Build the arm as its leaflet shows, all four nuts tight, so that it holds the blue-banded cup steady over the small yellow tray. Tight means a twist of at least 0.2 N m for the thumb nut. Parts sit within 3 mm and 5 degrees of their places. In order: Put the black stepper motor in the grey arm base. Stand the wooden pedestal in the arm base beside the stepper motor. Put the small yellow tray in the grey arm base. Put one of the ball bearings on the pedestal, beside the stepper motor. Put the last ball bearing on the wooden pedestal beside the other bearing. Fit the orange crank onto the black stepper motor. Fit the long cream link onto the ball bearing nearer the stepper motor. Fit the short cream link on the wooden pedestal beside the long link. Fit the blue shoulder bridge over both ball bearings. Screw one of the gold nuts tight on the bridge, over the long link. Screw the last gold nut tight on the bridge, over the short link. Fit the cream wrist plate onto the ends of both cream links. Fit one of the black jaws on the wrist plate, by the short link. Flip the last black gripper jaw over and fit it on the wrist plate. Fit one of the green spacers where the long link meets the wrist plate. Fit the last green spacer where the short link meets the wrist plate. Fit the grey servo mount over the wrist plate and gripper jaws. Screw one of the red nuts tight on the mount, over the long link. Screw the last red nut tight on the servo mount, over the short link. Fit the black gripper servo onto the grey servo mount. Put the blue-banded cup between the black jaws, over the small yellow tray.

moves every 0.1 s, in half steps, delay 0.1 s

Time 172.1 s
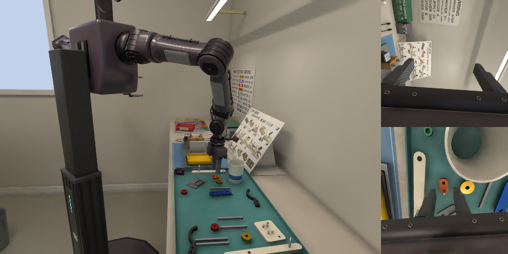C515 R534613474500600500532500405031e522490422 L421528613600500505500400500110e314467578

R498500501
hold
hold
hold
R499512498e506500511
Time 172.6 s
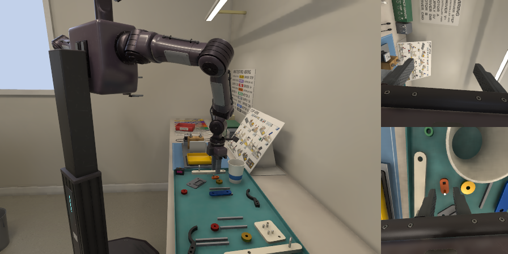C515 R534613474500600500532500405031e523490423 L421528613600500505500400500110e314467578

R499524498e509508521
R500528500502502499500
R499530498
R500524500
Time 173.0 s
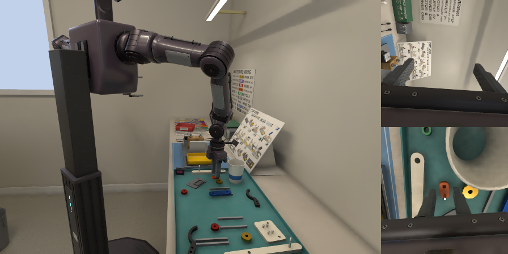C515 R534618474500600500532500405031e524492425 L421528613600500505500400500110e314467578

R499514498
hold
R500500497
R499500498500500500493
R499500498
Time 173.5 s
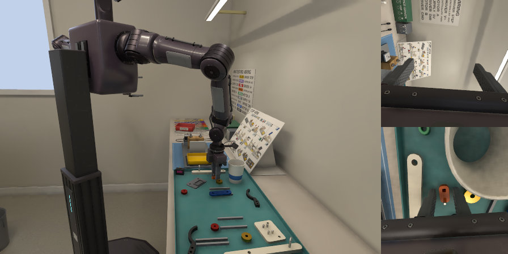C515 R534621474500600500532500405031e524493427 L421527613600500505500400500110e314467578

hold
hold
hold
R499498498500500500493
hold
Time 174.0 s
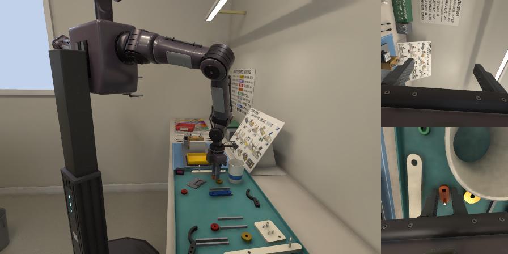C515 R534621474500600500532500405024e524493427 L421528613600500505500400500110e314467578

R500498500500500500493
hold
hold
hold
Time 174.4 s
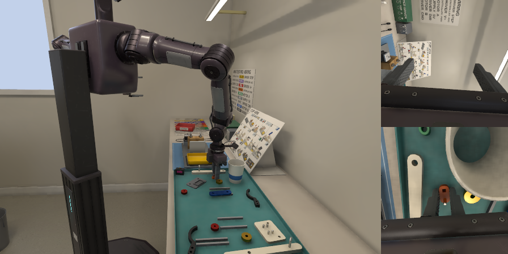C515 R535621474500600500532500405017e524493427 L421528613600500505500400500110e314467578

hold
R497484497
R497464500
R496446508502494499500
R491438520500482500500
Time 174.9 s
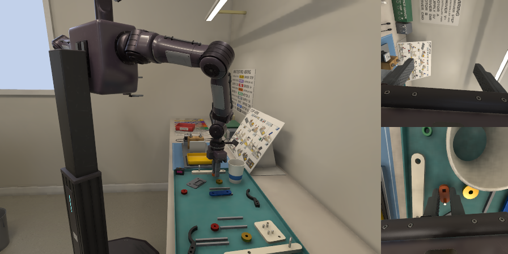C515 R534616475500600500532500405017e524492425 L421528613600500505500400500110e314467578

R485442545499464498500
R480452570499446498500
R477464583498438501500
R477470586498436501500e526502564
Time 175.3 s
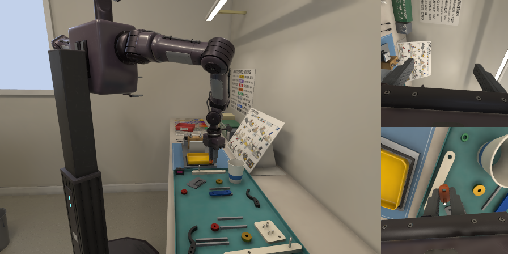C515 R530604489500600500565500424017e526490429 L421528613600500505500400500110e314467578

R474474583500434500500e525496572
R476474581500434500500e521500573
R476474581500436500500e516504574
R473474581500436500500e513500577
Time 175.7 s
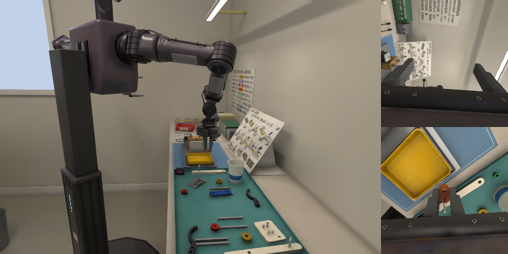C515 R526599505500600500591500459017e529489440 L421528613600500505500400500110e314467578

R476476581500436500500e510494582
R477478583500436500500e505492586
R477478583500436500500
R476478581500436500500
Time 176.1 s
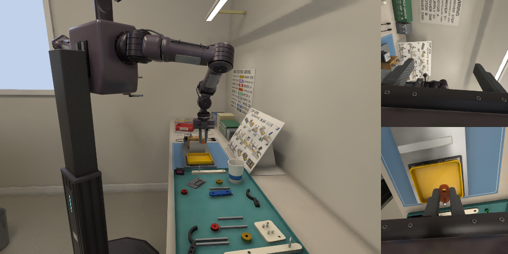C515 R521594524500600500600500507017e531488458 L421528613600500505500400500110e314467578

R476480581500436500500
R476482581502436499500
R476484581502436499500
R477484580500436500500
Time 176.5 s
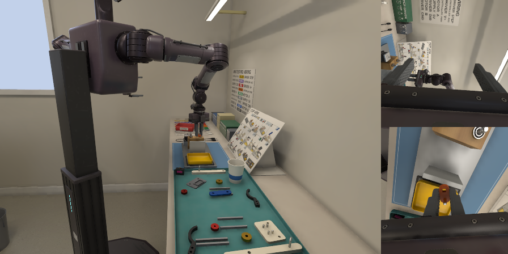C515 R515589545501600500581499559017e528486480 L421528613600500505500400500110e314467578

R477484580500436500500
R476486581500436500500
R477486583500436500500
R477488580500436500500
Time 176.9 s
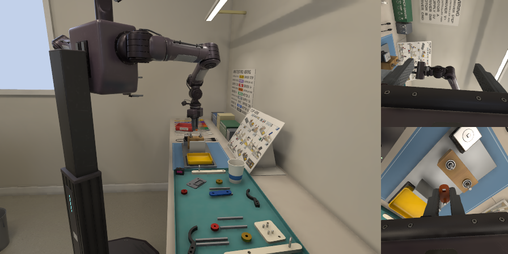C515 R509587563501600499544500590017e520483498 L421528613600500505500400501110e314467578

R477490580501434502500
R478498577500438500500
R482526561502450499500
R487552541502466499500
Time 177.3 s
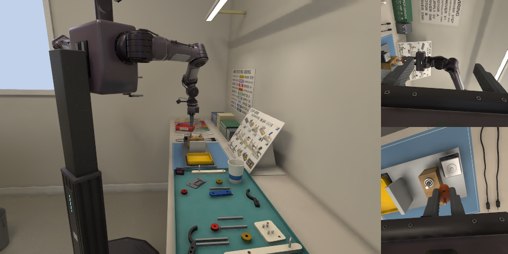C515 R505588580501600499500501600017e506484514 L421528613600500505500400501110e314467578

R495548519503482500500
R500530503
R502512493
R499502493500500500500
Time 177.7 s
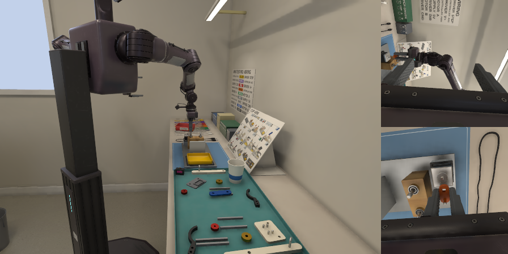C515 R504596583501600500492500600017e502489517 L421528613600500505500400500110e314467577

hold
hold
hold
hold
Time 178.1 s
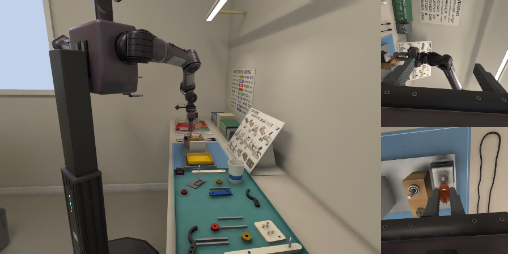C515 R504596583501600500492500600017e501489517 L421528613600500505500400501110e314467578

hold
R502498493
hold
hold
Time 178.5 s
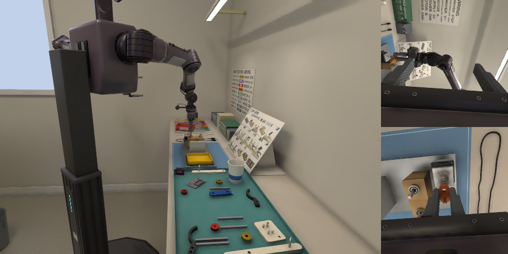C515 R504596583501600500492500600017e502489517 L421528613600500505500400500110e314467578

hold
R486508496
R477518493
R481520495
R493516495
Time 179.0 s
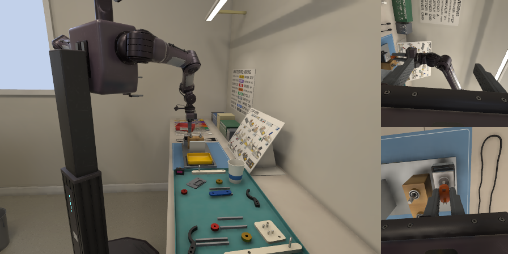C515 R502598582501600500492500600017e501490517 L421528613600500505500400500110e314467578

R499512496
R501510494
R499510496
hold
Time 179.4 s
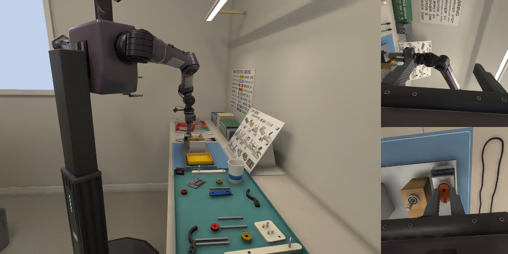C515 R501600583501600500492500600017e500492518 L421527613600500505500400500110e314467578

hold
hold
R499498496501500502513
hold
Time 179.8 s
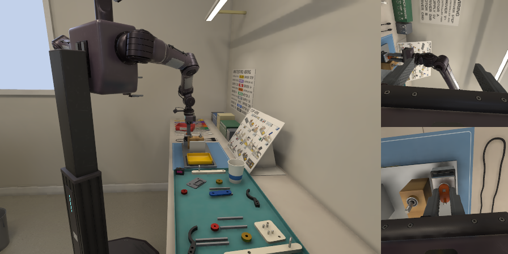C515 R501601583501600500492500600017e499493518 L421528613600500505500400500110e314467578

R499498496500500500500
hold
hold
hold
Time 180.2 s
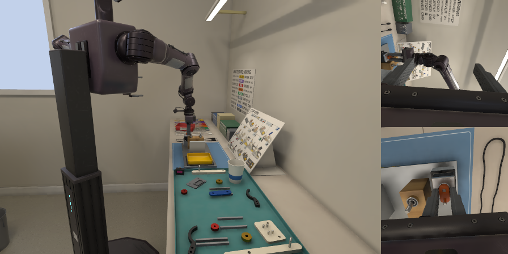C515 R501601583500600500492500600027e499493518 L421528613600500505500400500110e314467578

hold
hold
R502474496
R502448493500500500505
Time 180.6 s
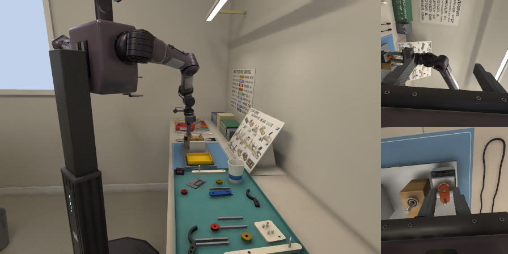C515 R500601582500600500492500600030e499493518 L421528613600500505500400500110e314467578

R505430483500504500500
R506430467500512500500
R514454435500526500500
R521482406500536500500
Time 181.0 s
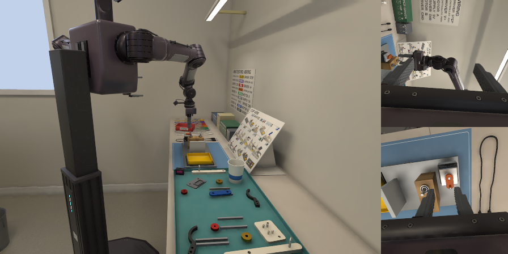C515 R502587578501600500499500600035e507483513 L421528613600500505500400501110e314467578

R524498393501540502500
R524504393501542502500
R524508393498544501500
R523510394498544501500
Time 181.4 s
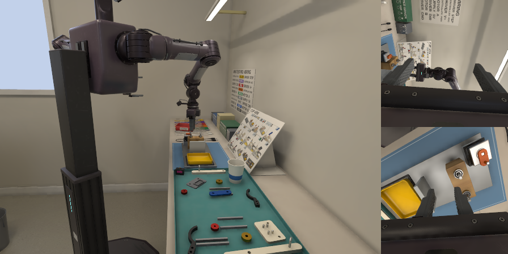C515 R507587555500600501529499596035e522481494 L421527613600500505500400500110e314467578

R523510394498542501500
R523510392500542500500e527500406
R526508392500542500500
R526508392500542500500
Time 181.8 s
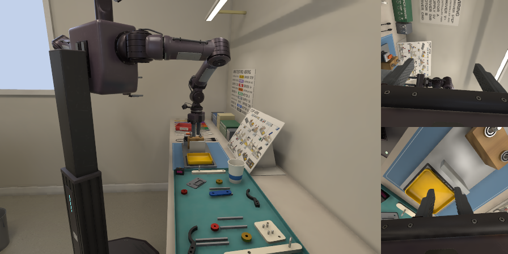C515 R512589532500600501559499581035e530482473 L421528613600500505500400500110e314467578

R525510390498542501500
R523512392498542501500
R524512393500542500500
R525510395500544500500
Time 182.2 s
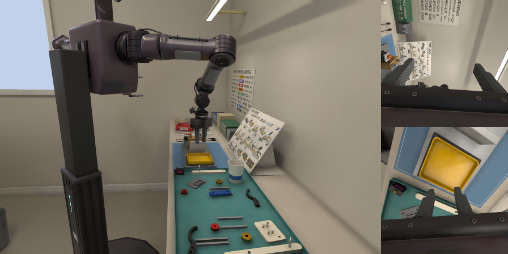C515 R519592506500600500584500554035e530483444 L421528613600500505500400500110e314467578

R523510394500544500500
R524512393500542500500
R524514393500542500500
R523514394500542500500
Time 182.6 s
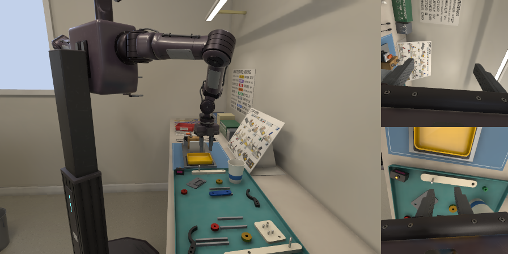C515 R524594486500600501596500528035e525483426 L421528613600500505500400500110e314467578

R524514396500542500500
R524514396500542500500
R524514396500542500500
R523514394497542500500
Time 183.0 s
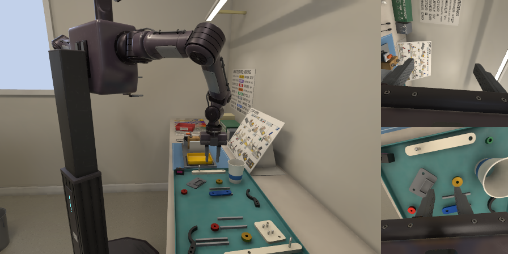C515 R529597463500600501600500496035e513483408 L421527613600500505500400500110e314467578

R523514394499542498500
R524516396500542500500
R524516396500542500500e459494469
R524516396500542500500e466496474
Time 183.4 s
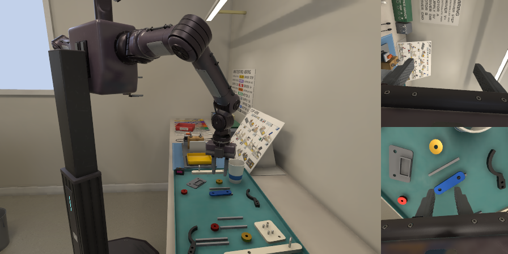C515 R535601440500600500593500464035e503480398 L421527613600500505500400500110e314467578

R524518396500542500500e474496480
R523518394500542500500e483500488
R521518396500542500500e493496495
R522518397499542498500e508488507
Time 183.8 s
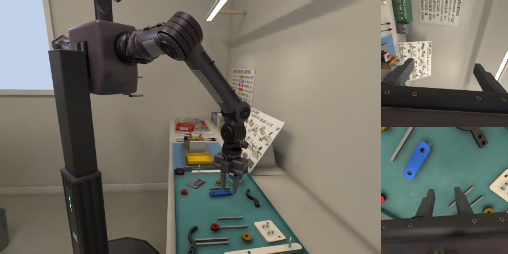C515 R541605414499600501574501433035e496480393 L421527613600500505500400500110e314467578

R524518396499542498500e524484517
R524516396500542500500e532492523
R522516397500542500500e537498527
R521518396499542498500e539510533
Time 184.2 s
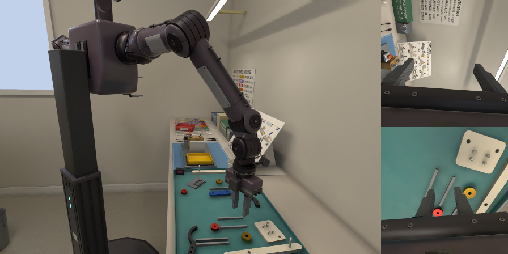C515 R546610392499600501549501413035e503478398 L422527613600500505500400500110e314467578

R522518397499542498500e547522539
R522518400499540498500
R518516424499530498500
R513516449500520497500e525556537
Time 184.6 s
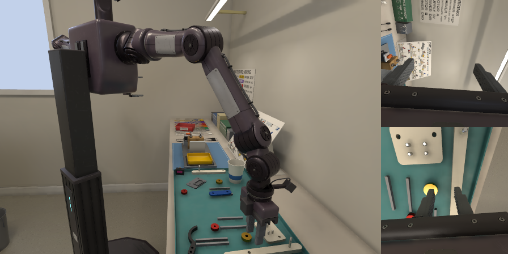C515 R551613372500600500525500403035e511483405 L422527612600500505500400500110e314467578

R501512476502512499500
R494506489
hold
hold
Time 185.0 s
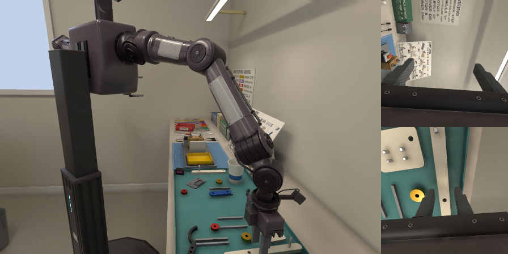C515 R552615368499600501518501402035e514491410 L422527612600500505500400500110e314467578

hold
hold
R498498501
R497498503
hold
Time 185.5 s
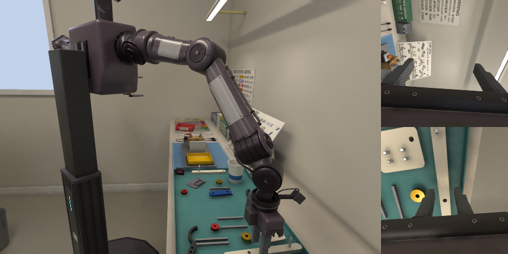C515 R552615368500600501518501402035e514491410 L422527613600500505500400500110e314467578

hold
R494512499
R494526499
R493526501497500500500
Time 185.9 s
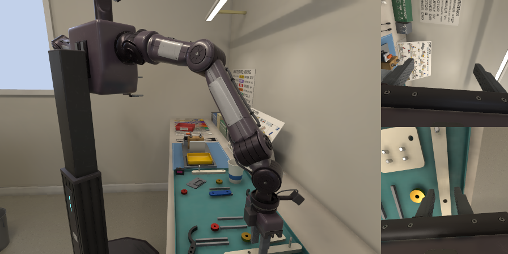C515 R552617368500600500518501402035e514492411 L421527613600500505500400500110e314467578

R494518499
R497508500
hold
hold
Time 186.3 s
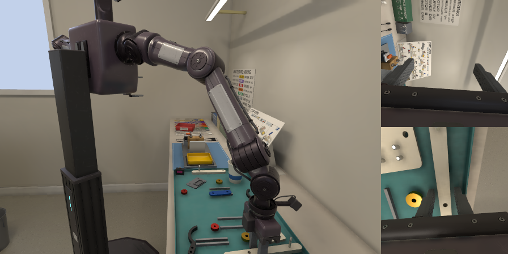C515 R551621368500600499518499402035e514497412 L422527612600500505500400500110e314467578

R497500500500500500493
hold
hold
hold
hold
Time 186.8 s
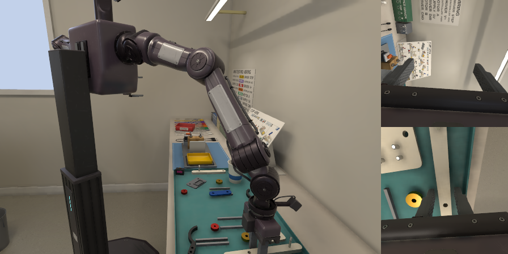C515 R551621368500600499518499402035e514498412 L422527612600500505500400500110e314467578

R497496500500500500493
hold
R497498500502500499493
hold
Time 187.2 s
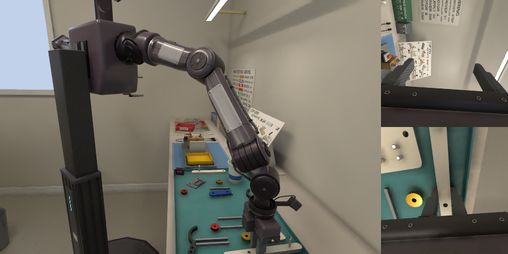C515 R551621368500600499518499402022e514497412 L422527612600500505500400500110e314467578

R497498500500500500500
hold
R499498498
hold
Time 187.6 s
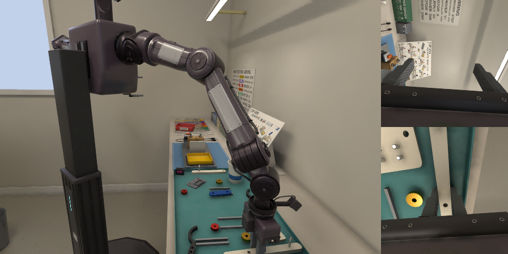C515 R551621368500600500518500402022e514498412 L422527612600500505500400500110e314467578

hold
hold
R499478498e498466488
R497458503499502498500e498436476
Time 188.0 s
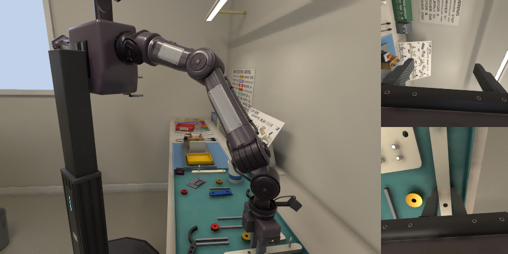C515 R551621368500600500518500402022e514498412 L422527612600500505500400500110e314467578

R480450524500508500500
R462454549500514500500e468410457 Le500502500
R445464572501518502500e461420462
R436474583501520502500
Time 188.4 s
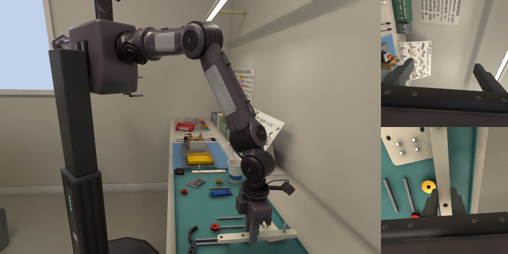C515 R544610377500600499508499400022e508476403 L422527612600500505500400500110e314467578

R434484590500522500500
R435486591500524500500
R434486590501524502500
R432486588503524500500
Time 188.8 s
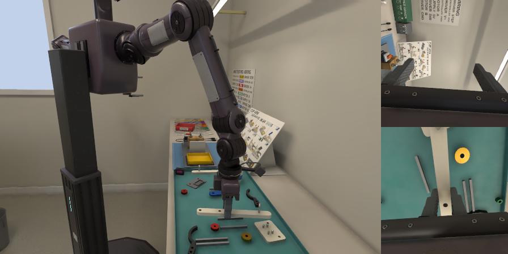C515 R532607395500600499493499400022e503469399 L421528613600500505500400500110e314467578

R434486587502524499500
R435484588500524500500e482490491
R436484590501524502500e485496491
R438486591500524500500e493502495
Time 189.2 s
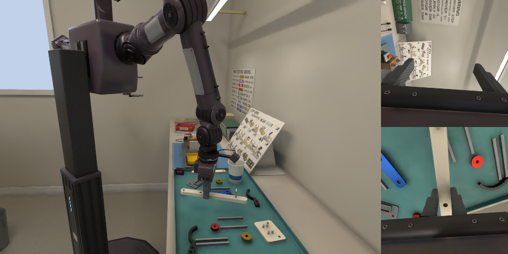C515 R518604414500600499475499403022e499464397 L421528613600500505500400500110e314467578

R440486592500524500500e503510500
R444486594500524500500e510518502
R449486595501524502500
R451486599501524502500
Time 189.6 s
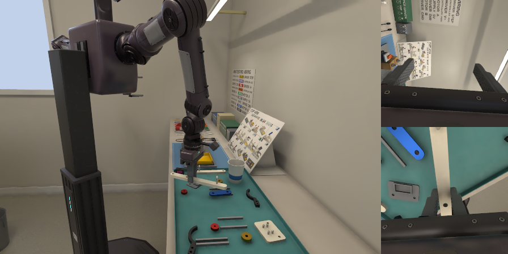C515 R505601435500600499457499410022e499466397 L421527613600500505500400500110e314468578

R457486599500524500500
R464484601502524499500
R468484603500526500500
R472486605500526500500
